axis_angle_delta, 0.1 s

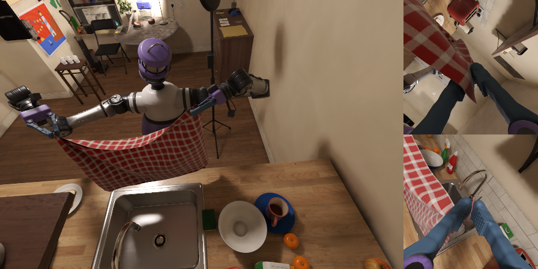R 464 -315 518, 66 66 -35, 75 -63 22, 1. L 429 211 531, 36 -88 -32, 82 14 55, 2. Camera 925 241 1004, -63 -1 -78, 6 100 -6

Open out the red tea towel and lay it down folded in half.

right position: -1.7 -1.6 -1.1; rotation: -0.71 0.71 0.01 1.1; gripper: 0.0
left position: -0.7 0.7 -1.5; rotation: 0.71 -0.71 0.01 1.1; gripper: 0.0
